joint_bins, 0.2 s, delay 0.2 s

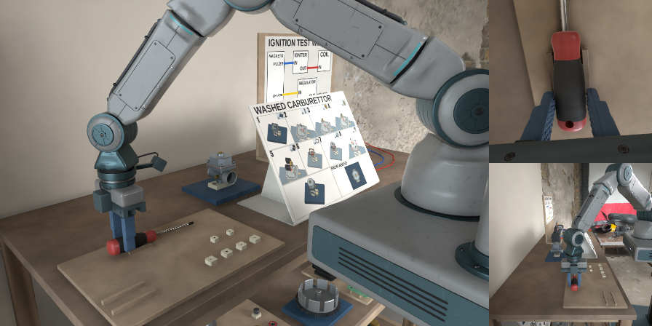R joints -46 55 -1 85 1 39 126, 474 415 33, 0 0 -100, -99 -15 0, 33. Torso joints 614. Base. Camera -223 633 407, 77 -57 -30, -60 -80 0

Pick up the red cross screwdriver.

140 117 141 140 133 121 111 72 128 128 128 128
